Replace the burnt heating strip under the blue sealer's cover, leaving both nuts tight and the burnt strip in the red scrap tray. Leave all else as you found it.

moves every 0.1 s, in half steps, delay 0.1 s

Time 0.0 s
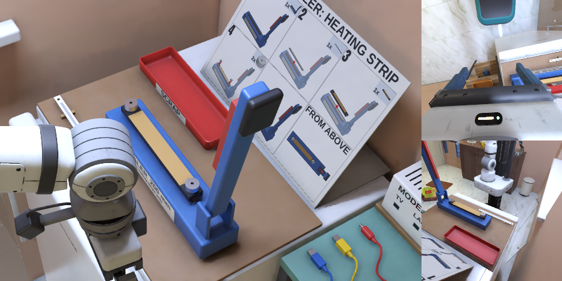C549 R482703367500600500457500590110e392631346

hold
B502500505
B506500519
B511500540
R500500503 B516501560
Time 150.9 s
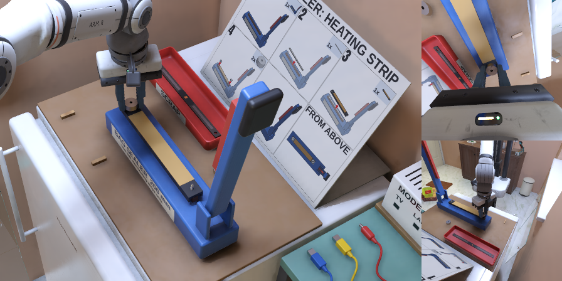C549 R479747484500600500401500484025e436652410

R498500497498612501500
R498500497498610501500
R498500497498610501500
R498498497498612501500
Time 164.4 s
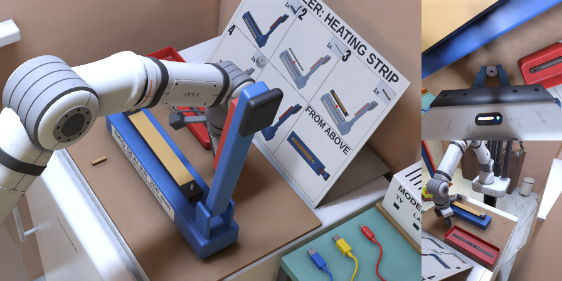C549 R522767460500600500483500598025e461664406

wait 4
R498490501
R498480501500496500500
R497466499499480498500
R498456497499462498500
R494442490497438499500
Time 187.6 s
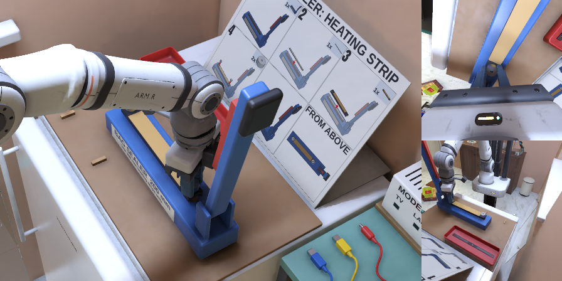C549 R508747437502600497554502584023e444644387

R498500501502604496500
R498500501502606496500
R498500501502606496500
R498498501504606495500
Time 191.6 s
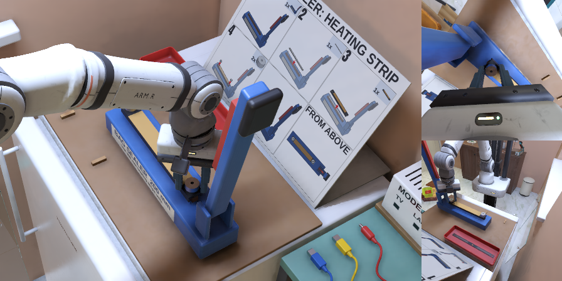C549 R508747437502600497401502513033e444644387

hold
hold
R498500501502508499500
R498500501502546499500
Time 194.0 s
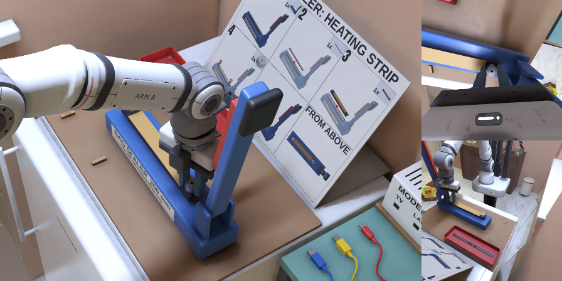C549 R509747437502600498577498437024e444644387

hold
R500498500497500499514
R500498500497500499509
hold
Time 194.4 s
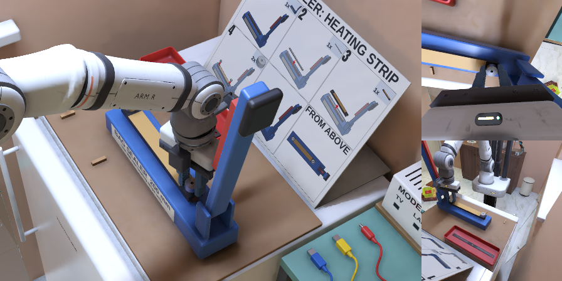C549 R509747437502600497577497436031e444644387

hold
R500500500500492500500
R500502500500454500500
R499502498499414503500
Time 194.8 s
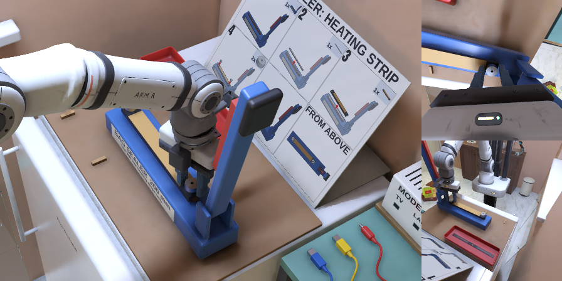C549 R509747437502600497580497440033e444644387

R499500498498394504500
R500498500498390504500
R500498500498388504500
R500498500498388504500
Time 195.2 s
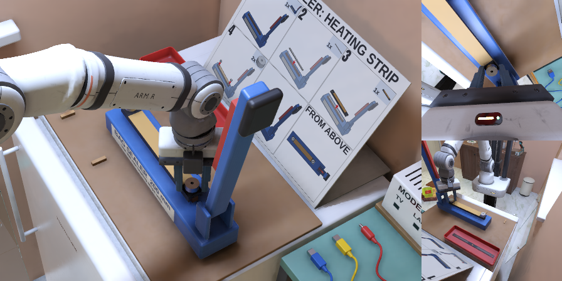C549 R508747437502600497599499511033e444644387

R500500500499388503500
R500500500499390503500
R500500500498390504500
R500498500498388504500
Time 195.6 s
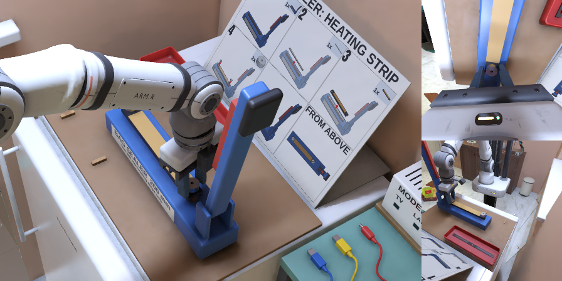C549 R508747437502600497562501579033e444644387

R498500501498388504500
R499500498497388502500
R499500498497388502500
R500500500498390504500
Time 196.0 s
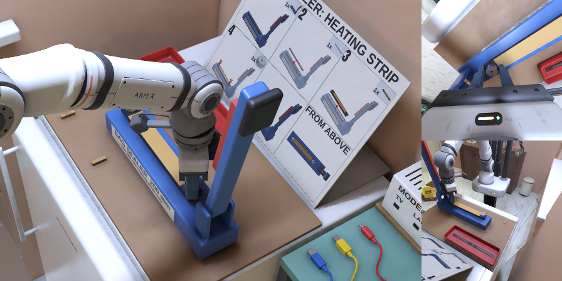C549 R508747437502600497486504599033e444644387

R500500500498390504500
R500500500498388504500
R500500500498388504500
R500498500499396503500
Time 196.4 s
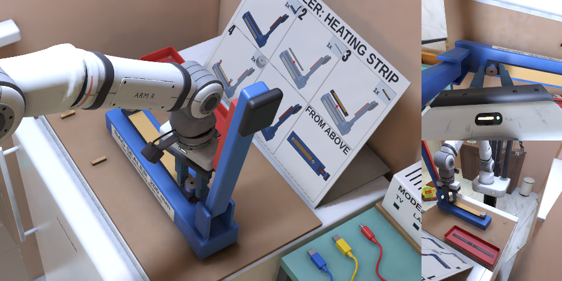C549 R508747437502600497419503559033e444644387

R500500500499434503500
R500500500500474500500
hold
R500498500500500500467
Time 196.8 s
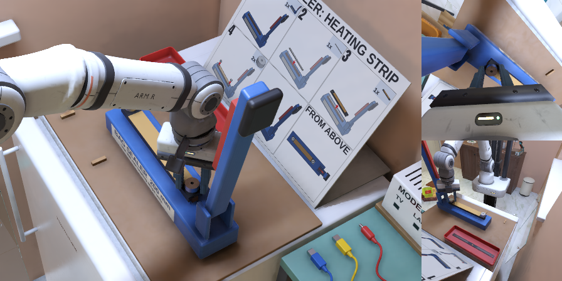C549 R509747437502600497403503523033e444644387

hold
hold
hold
hold
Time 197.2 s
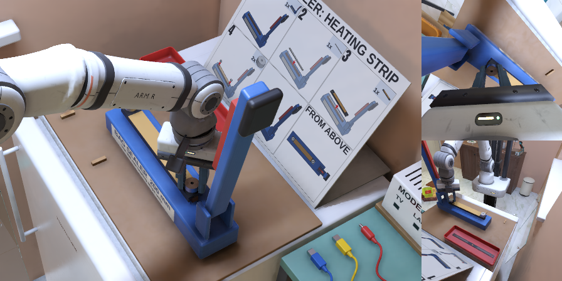C549 R509747437502600497403502523025e444644387

hold
R498500501500508500500
R498500501501544497500
R498500501501584497500
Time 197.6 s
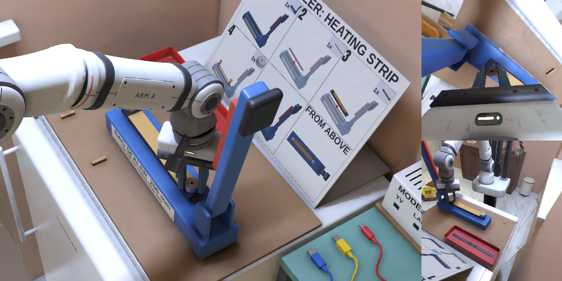C549 R509747437502600497404503528025e444644387

R497500499502608496500
R497500499501612494500
R498500501501612494500
R498500501502612496500
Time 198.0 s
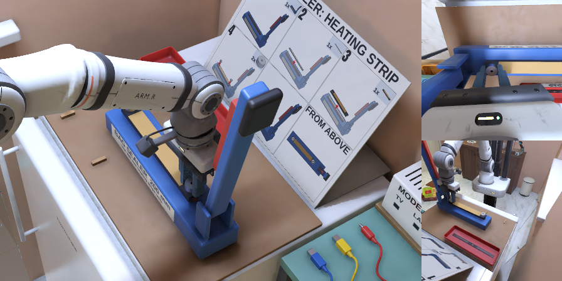C549 R509747437502600497448503585025e444644387

R497500499502614496500
R497500499501614497500
R498500501501612497500
R498500501502612496500
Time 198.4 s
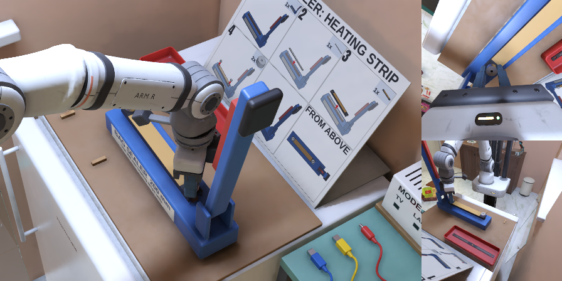C549 R508747437501600497526503597025e444644387

R498500501502612496500
R498500501502612496500
R498500501502612496500
R498500501504612495500
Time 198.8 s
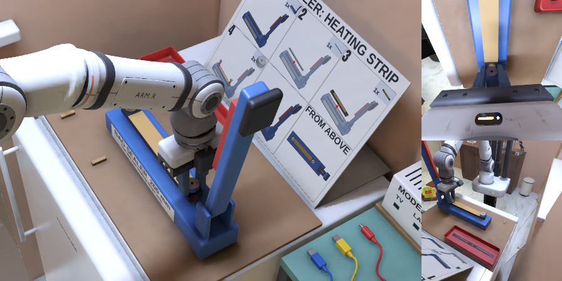C549 R508747437501600496587501549025e444644387

R499500503504614495500
R499500503504614495500
R499500503502612496500
R499498503501604494500
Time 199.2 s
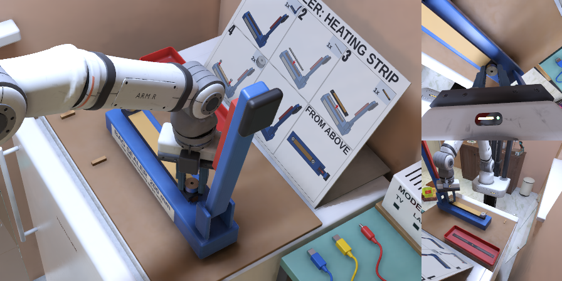C549 R508747437501600497596498471025e444644387

R499498503501568494500
hold
R499498503501506497500
hold
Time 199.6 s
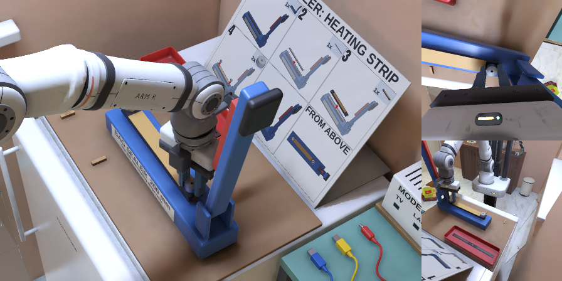C549 R508747437501600497577498436025e444644387

hold
R499498503499500498514
R499498503499500498508
hold
hold
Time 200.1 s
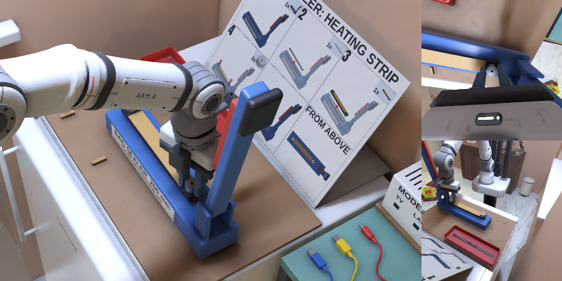C549 R508747437501600497577497436030e444644387

R499500498500492500500
R499500498500456500500
R500500500498418501500
R500500500498396504500
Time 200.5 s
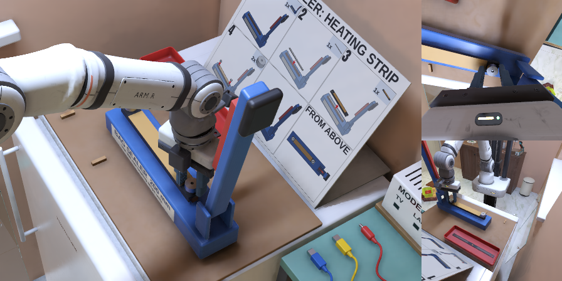C549 R508747437502600497584497446033e444644387

R500500500498392504500
R501498497499392503500
R499498498499394503500
R500498500498394504500
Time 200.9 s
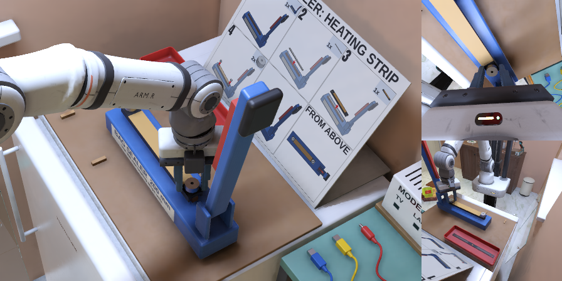C549 R508747437502600497598499518033e443644387

R500500500498392504500
R500500500498392504500
R501500497497392502500
R502500499497392502500
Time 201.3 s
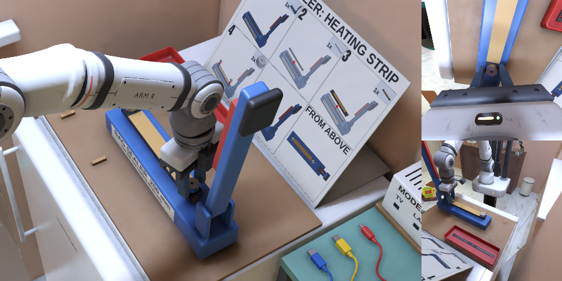C549 R508747437501600497558501581033e444644387

R500500500498392504500
R500500500498394504500
R500500500499394503500
R500500500499392503500
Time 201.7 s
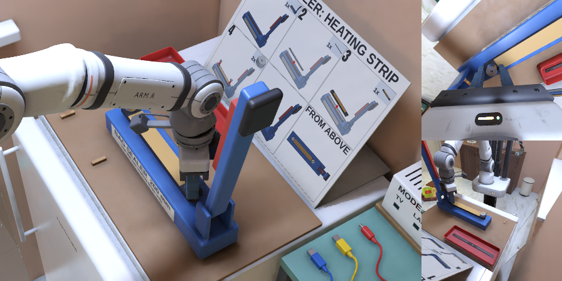C549 R508747437502600497485504599033e444644387

R500498500498392504500
R500500500498392504500
R500500500498400504500
R499500498498436501500
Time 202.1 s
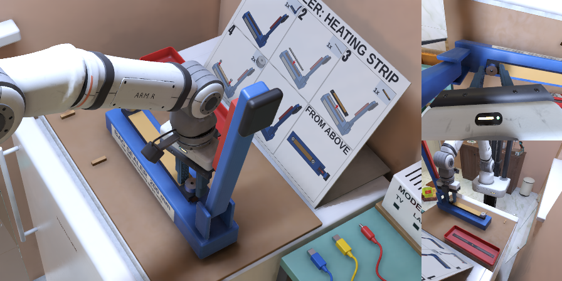C549 R509747437502600497420503560033e444644387

hold
R498500501500496500500
R500500500500500500467
hold
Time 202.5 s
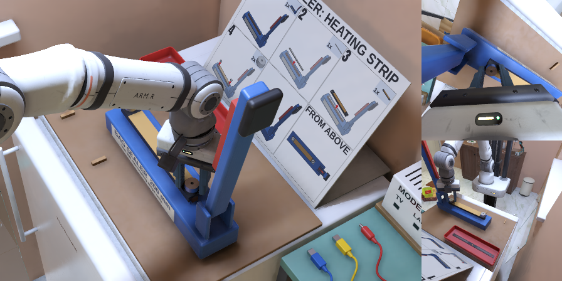C549 R508747437502600497406503535033e444644387

R500498500
hold
hold
hold
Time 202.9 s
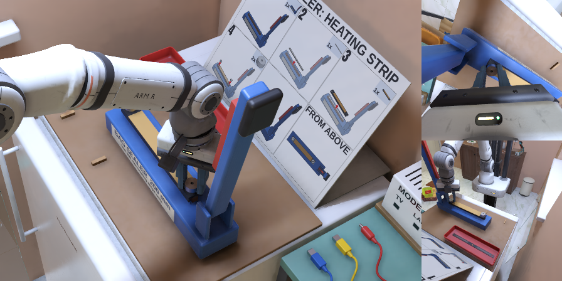C549 R509747436502600497406503535024e444644387

R500498500500506500500
R498500501502540499500
R498500501501578497500
R500500500502598496500
R500500500502602496500
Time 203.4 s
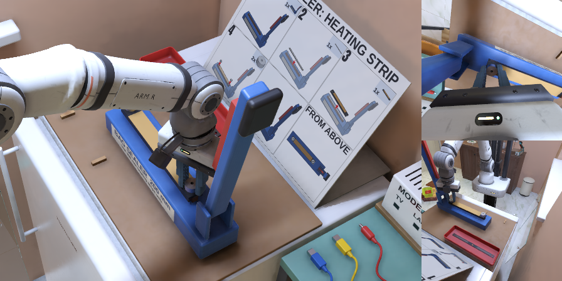C549 R508747436502600497419503559024e444644387

R500500500501604497500
R500500500501602497500
R500500500501602497500
R500498500502602496500
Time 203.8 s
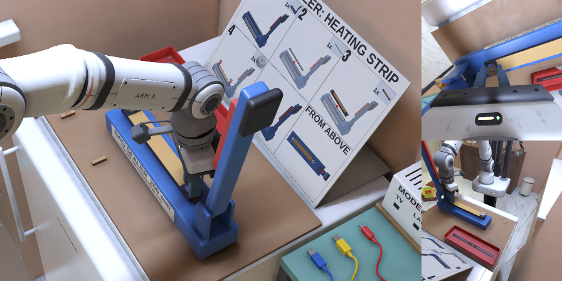C549 R508747437502600497480503598023e444644387

R498498501502602496500
R498498501502602496500
R498498501502602496500
R498498501502602496500
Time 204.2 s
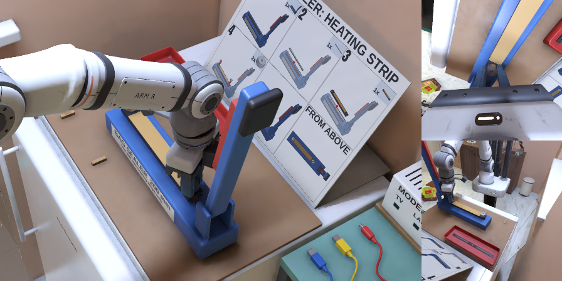C549 R508747437502600497550502586023e444644387

R498498501502602496500
R498498501502602496500
R499498503504604495500
R499498503504598495500
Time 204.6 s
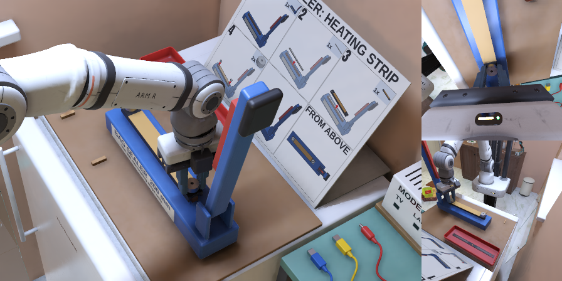C549 R508747437501600496595500531023e444644388

R499498503502562496500
R501498502501526497500
hold
hold
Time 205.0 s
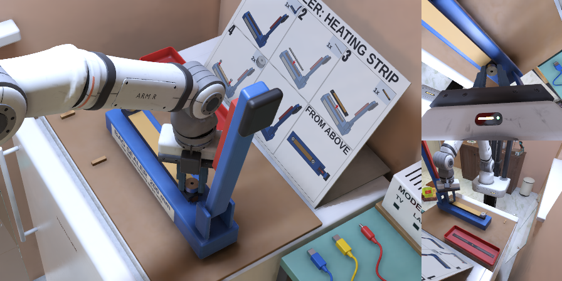C549 R508747437501600497599499486023e444644387

R501498502501502497519
hold
hold
hold
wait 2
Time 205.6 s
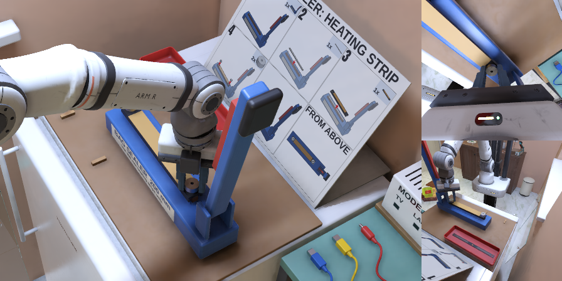C549 R509747437501600497599499485029e444644387

hold
hold
R498498501
R498488501
R498472501
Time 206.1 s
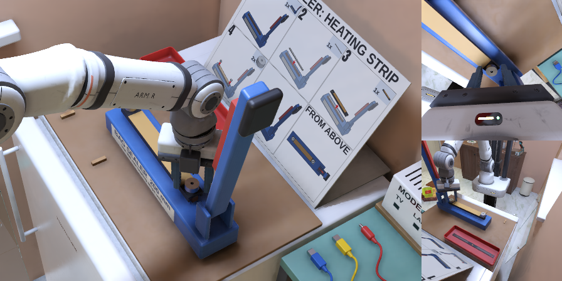C549 R509747437502600497599498485042e444644387

R495448503501500502500
R485428507501500502533
R463424521503500501500
R442430536503500501500
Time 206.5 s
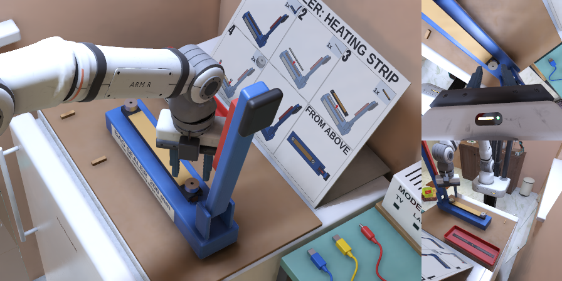C549 R507737438501600498599499485042e440642385

R434440541
R437448539502500503500
R453462527
R470476516
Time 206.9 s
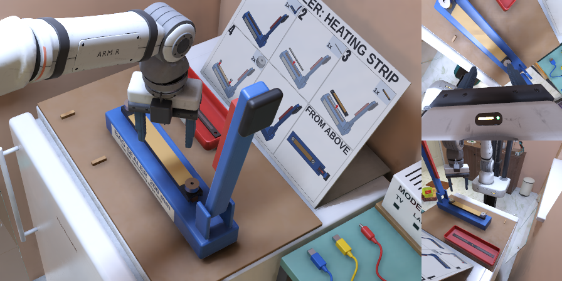C549 R495724446501600499599499485074e432638383

R486488508
hold
hold
hold
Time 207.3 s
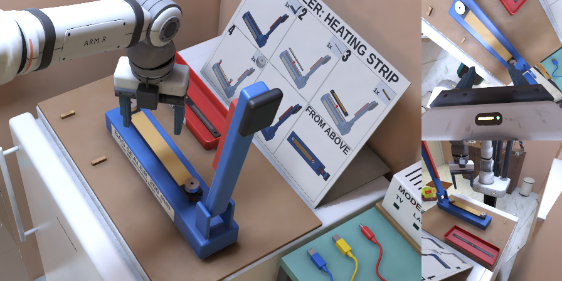C549 R491721448500600500599500485075e430637382

hold
hold
hold
hold
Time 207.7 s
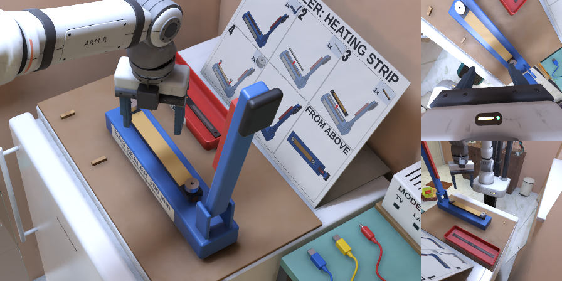C549 R491721448500600500599500485075e430637382

hold
hold
hold
hold
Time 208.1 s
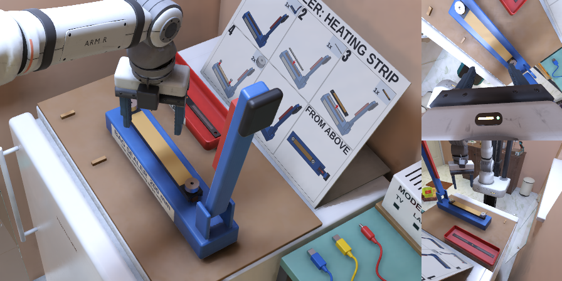C549 R491721448500600500599500485075e430637383

done
